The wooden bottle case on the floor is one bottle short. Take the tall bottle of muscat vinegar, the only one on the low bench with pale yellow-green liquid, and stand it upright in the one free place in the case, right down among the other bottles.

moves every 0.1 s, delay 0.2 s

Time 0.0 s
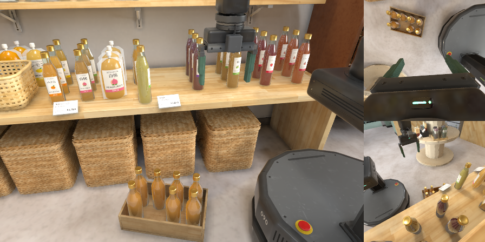C531 R527560396500600500599500516110e578424392

hold
R497498505500499500500
R491496513501497501496
R483494523501493501500
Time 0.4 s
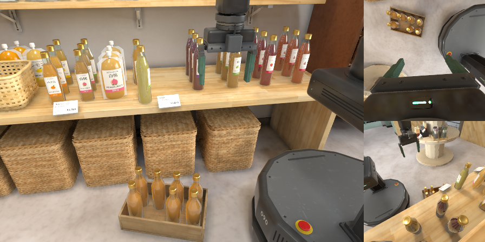C531 R527560396500600500599500517110e578424392

R475492531502489502493
R472491536503486502500
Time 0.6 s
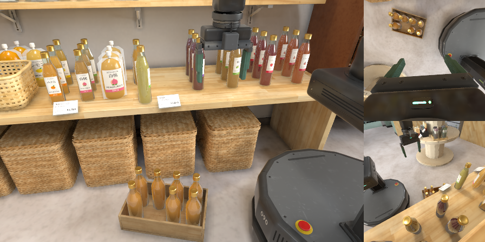C531 R524559399499600501598500520106e578425393

R471490537503484503494
R472491536503483503500
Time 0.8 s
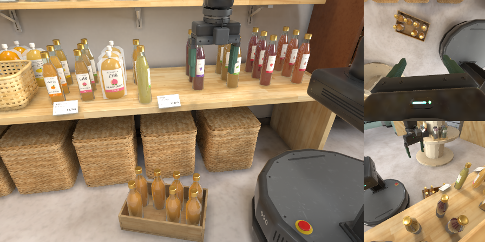C531 R518558407498600502596501529099e576425396

R473491534503482503495
R474491531504482503500
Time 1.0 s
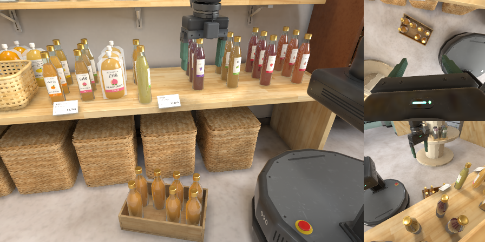C531 R512556414496600504591503541093e574426400

R475492531504483503494
R476492530503483503500
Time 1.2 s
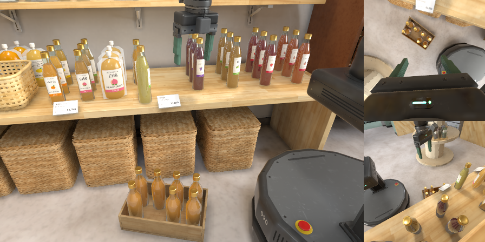C531 R505554422493600505585503553088e572427403

R476492530503483504494
R476491530504483504500
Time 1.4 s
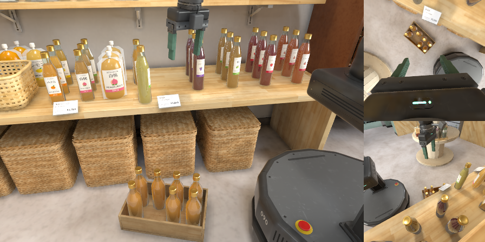C531 R500552428490599507577503564082e570429406

R475492530504482503494
R474491531503482503500
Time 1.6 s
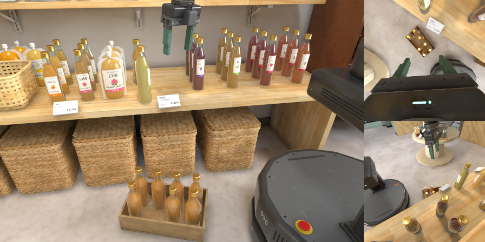C531 R494550434487599507568504573076e568430409

R474491533503483503496
R472490535503483503500
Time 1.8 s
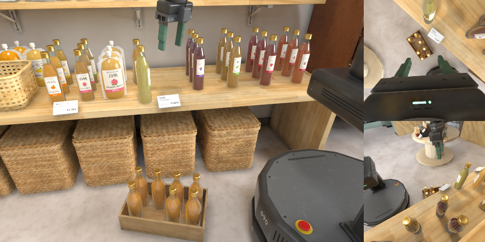C531 R489549441484598508557503582070e566432412

R469489537503483503500
R469489537503485503500
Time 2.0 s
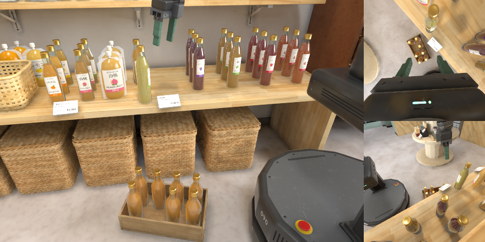C531 R483547448481598507546503589066e564434416

R472490534503488503500
R478492528502493502500
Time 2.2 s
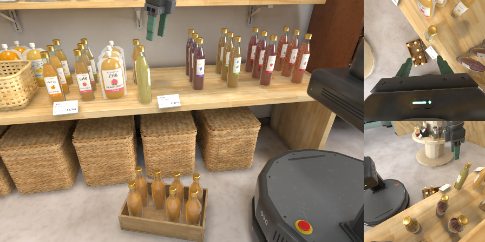C531 R475545456478597507534501594066e561437420

R484494520
R491496511
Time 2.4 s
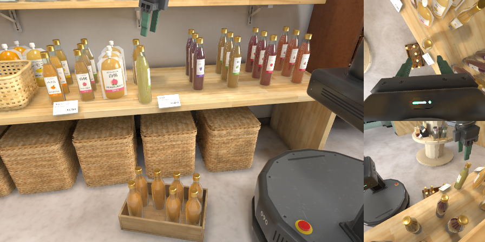C531 R469543463475597506527500596066e558441424

R497498504
hold
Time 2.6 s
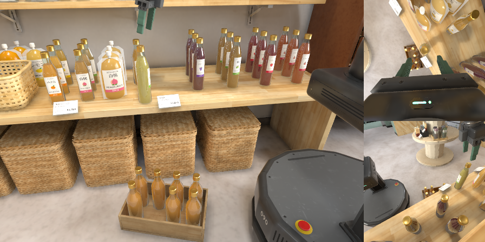C531 R466542467475597506526500597066e556444426

R501499500
hold
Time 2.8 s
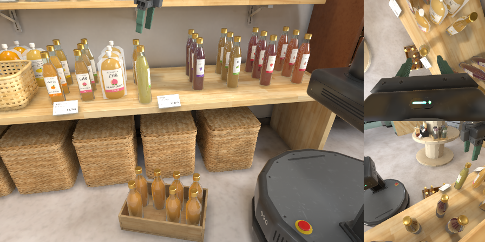C531 R466542468475597506526500597066e556445427

hold
hold
R502498499
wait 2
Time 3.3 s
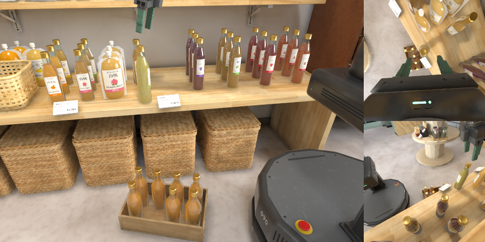C531 R466542468475597507526500597066e556444427

hold
R498507500
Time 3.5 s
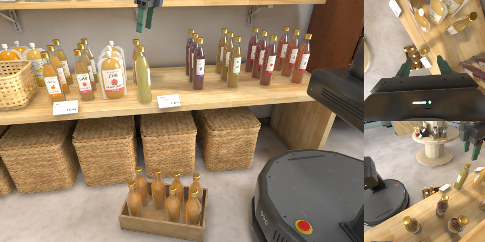C531 R466541468475597507526500597066e556444427

R496516500
R494525501
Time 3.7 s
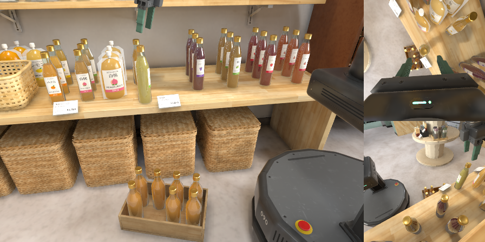C531 R466542468475597507526500597066e556444427

R494529501
R494527501
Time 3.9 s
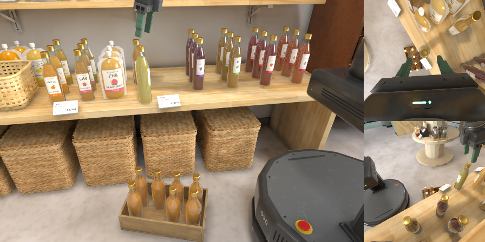C531 R465546468475597507526500597066e554446427

R495521501
R497516501
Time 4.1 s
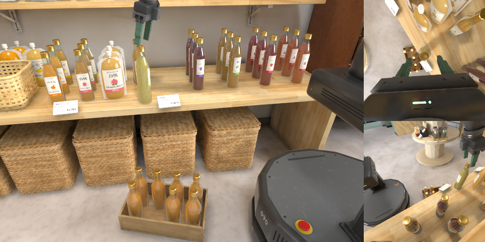C531 R463553468475597507526500597066e551450428

R498512500
R499506500
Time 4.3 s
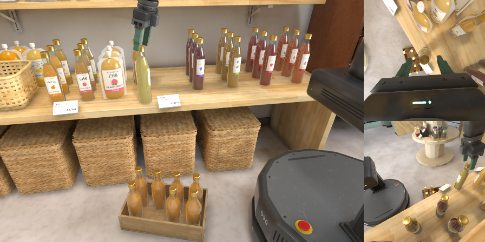C531 R462557468475597507526500597066e549453428

hold
R501499500
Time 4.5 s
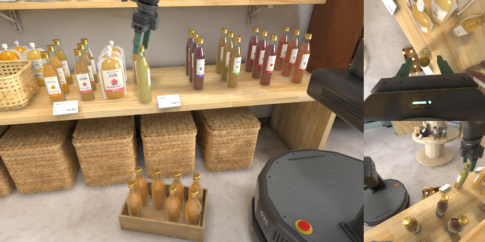C531 R461560468475597507526500597066e548455429

R501499500500499500460
R501499500500499500460
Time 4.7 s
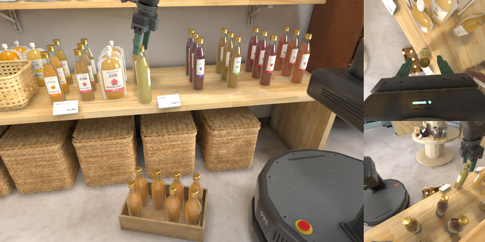C531 R461560468475597507526500597066e547456429

R501499500500500500460
hold
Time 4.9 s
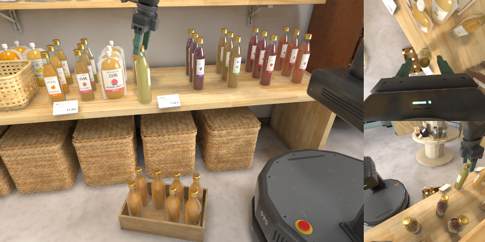C531 R461560469475597506525500597066e547456429

R501499499500500500460
R501499499500500500460
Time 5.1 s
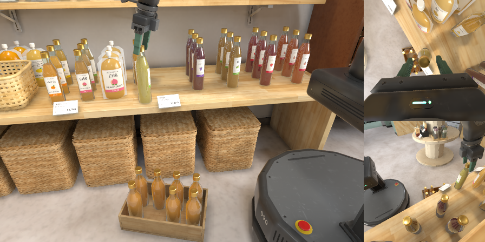C531 R461560469475597506526500597051e547456429

hold
hold
